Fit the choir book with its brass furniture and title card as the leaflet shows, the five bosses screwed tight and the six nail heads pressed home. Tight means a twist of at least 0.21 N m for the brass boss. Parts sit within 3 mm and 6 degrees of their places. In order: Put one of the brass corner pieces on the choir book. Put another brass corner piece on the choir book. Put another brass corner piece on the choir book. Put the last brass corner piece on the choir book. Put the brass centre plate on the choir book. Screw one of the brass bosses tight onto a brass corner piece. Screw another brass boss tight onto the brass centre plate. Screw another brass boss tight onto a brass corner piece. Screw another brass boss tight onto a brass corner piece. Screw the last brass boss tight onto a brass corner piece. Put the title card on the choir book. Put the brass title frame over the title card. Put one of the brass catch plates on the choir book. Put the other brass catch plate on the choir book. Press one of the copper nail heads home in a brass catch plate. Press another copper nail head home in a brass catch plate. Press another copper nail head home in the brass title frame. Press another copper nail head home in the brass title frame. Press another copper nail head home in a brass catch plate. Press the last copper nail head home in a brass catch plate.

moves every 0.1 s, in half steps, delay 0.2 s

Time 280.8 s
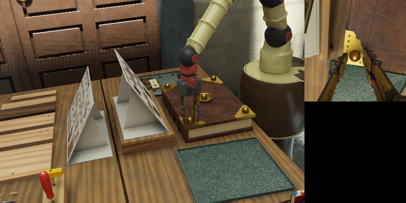C528 R528690565500600500575499566038e593557619

R503496503500394500500
R501496504500430500500
hold
hold
R501496502500500500500
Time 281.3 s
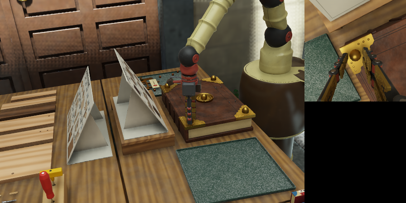C528 R528690565500600500513500599038e594557619

hold
hold
hold
R501498504500500500480
hold
hold
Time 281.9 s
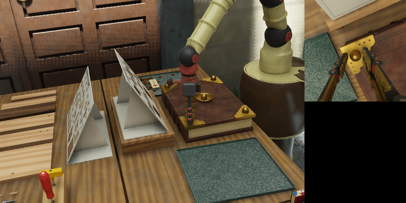C528 R528690565500600500513500599038e594557619

hold
hold
hold
hold
hold
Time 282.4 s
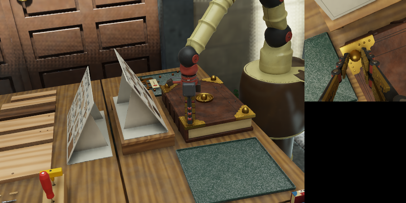C528 R528690565500600500513500599029e593557619

R501496504500508500500
R501496504500546500500
R501496504500586500500
R501496504500610500500
R503498503500614500500
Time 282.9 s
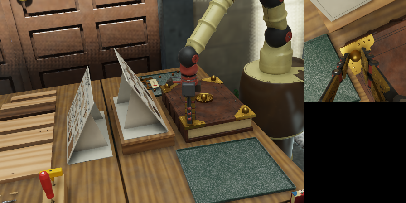C528 R528690565500600500541500591028e593557619

R503498503500616500500
R503498503500616500500
R503498503500616500500
R503496503500616500500
R503496503500616500500
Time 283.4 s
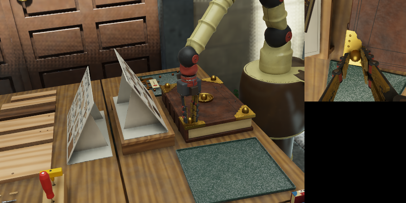C528 R527690565500600500599500514028e593557619

R503496503498614501500
R503496503498614501500
R504496502500616500500
R504498502499616498500
R503498500499616498500
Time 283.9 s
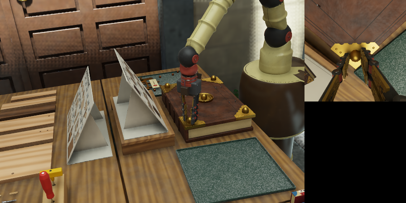C528 R527690566499600500572500431028e593557619

R503498500498614501500
R503498500498614501500
R503498500498616501500
R503498500499616498500
R501496502497616500500
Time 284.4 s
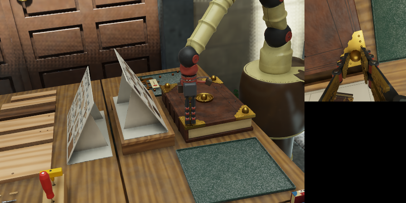C528 R527690566499600500480500402028e593557619

R501496502497614500500
R503496500498614501500
R503496500498614501500
R503496500498614501500
R501498502498614501500
